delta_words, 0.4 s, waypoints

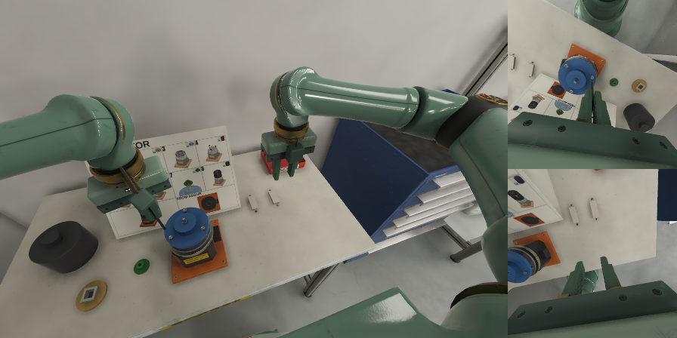R 75 369 342, 0 100 0, 96 0 29, 30. L -207 355 218, 1 100 0, -87 1 -50, 4. Base. Camera 629, 0 72 70, 100 0 0

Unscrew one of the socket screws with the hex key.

R right 0 L left 1 down 28 cw 53 tipleft 1 close 4 B500500500
